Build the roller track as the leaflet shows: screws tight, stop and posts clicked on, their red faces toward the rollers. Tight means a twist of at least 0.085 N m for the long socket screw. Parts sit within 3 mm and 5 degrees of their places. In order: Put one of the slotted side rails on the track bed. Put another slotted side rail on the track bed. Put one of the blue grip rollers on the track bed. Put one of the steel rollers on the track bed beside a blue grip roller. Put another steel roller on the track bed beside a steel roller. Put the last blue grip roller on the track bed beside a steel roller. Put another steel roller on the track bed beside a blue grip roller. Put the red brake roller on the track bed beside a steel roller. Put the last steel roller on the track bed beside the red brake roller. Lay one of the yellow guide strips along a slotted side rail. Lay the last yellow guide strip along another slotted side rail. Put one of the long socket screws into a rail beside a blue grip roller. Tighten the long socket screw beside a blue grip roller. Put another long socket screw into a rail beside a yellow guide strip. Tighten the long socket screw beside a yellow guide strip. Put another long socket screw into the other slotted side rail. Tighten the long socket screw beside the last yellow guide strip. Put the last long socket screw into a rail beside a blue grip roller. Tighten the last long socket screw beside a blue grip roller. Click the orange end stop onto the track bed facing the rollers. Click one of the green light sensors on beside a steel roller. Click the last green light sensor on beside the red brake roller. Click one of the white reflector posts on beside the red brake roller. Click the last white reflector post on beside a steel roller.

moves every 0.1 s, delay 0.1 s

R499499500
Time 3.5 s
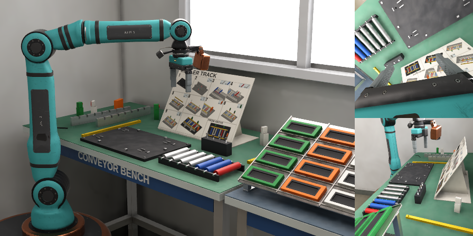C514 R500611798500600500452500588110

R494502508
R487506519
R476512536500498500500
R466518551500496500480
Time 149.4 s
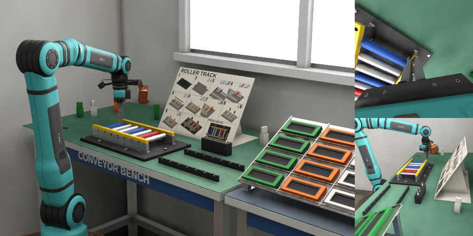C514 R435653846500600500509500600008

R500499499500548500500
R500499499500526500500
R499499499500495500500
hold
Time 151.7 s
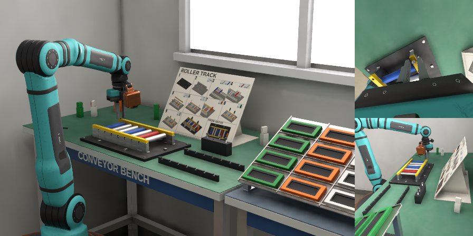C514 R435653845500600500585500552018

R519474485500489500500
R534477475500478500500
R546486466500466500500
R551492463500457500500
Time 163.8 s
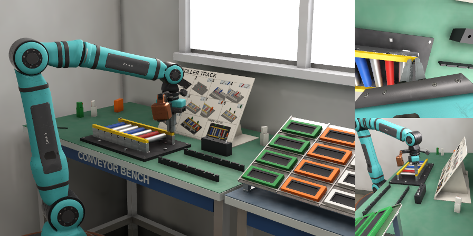C514 R491652791500600500587500450008

R499499500501530500500
hold
R500499499501501500500
R499498499500483500500
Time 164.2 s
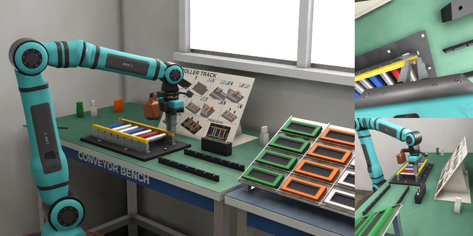C514 R491652791500600500563500422017

R499498500500460500500
R499497500500441500500
R499498500500433500500
R499498500500431500500
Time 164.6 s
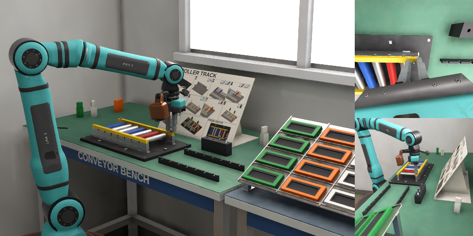C514 R491652791500600500591500459017

R499499500500431499500
R499499500500430499500
R499499499500431499500
R499499499500430499500
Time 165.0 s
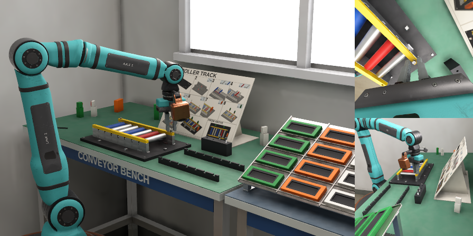C514 R491652791500600500592500540017

R500499499500431500500
R500499500500431500500
R500499500500431500500
R499499500500431499500
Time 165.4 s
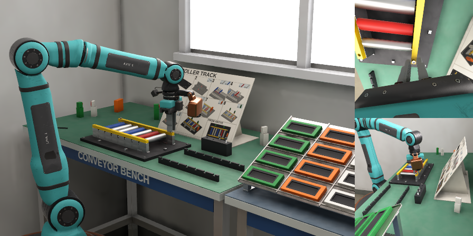C514 R491652791499600500533500594017

R499499499501430499500
R499499499501431500500
R499499499500431500500
R499499500500431500500
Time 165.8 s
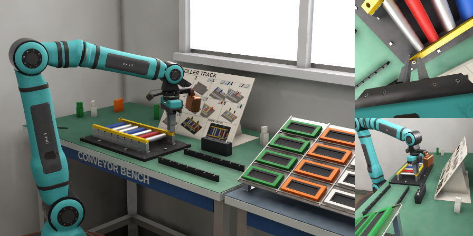C514 R491652791500600500452500588017

R499499500500430500500
R499499500500430500500
R499499499500431500500
R499499499500431500500
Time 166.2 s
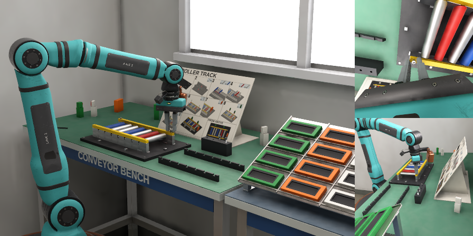C514 R491652791500600500403500524017

R499499499500431500500
R500499500500431500500
R500499500500431500500
R500499500500431501500
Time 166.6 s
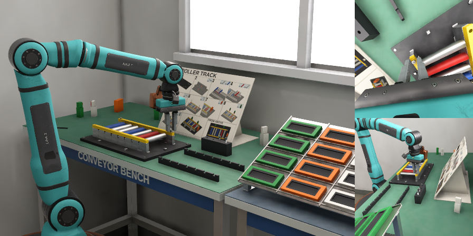C514 R491652791501600500417501445017

R499499500500430501500
R499499500500430500500
R499499499500431500483
R499499499500447499500
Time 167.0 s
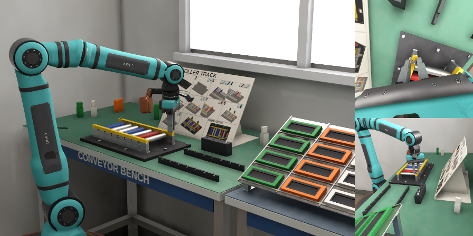C514 R491652791500600501485501401017

R499499500499470500500
hold
hold
hold
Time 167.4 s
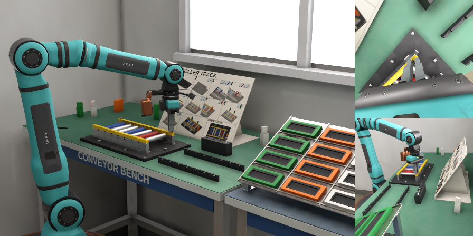C514 R491652791500600500522500402008

R499499500501523500500
R499499500501546500500
R499499500500564500500
R499499500500568500500
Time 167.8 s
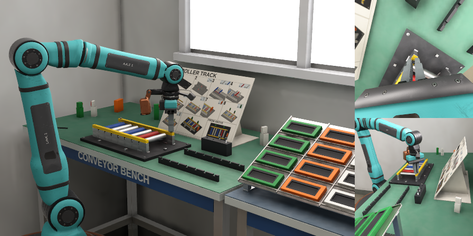C514 R491652791500600500490500401008

R499499500500569500500
R499499500501570500500
R499499500501570500500
R499499500500569499500
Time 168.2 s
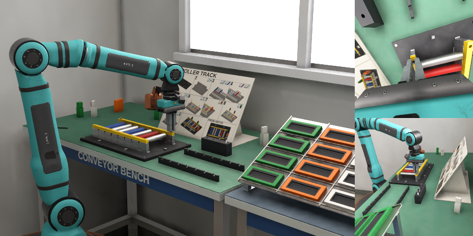C514 R491652791500600500420500440008

R499499500500569499500
R499499500500569500500
R499499500501569500500
R499499500500569500500
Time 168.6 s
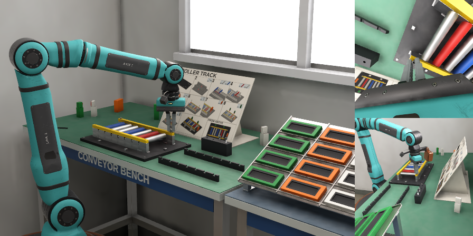C514 R491652791500600500402500519008

R499499500500569499500
R499499500500570500500
R499499500500570499500
R499499500500570500500
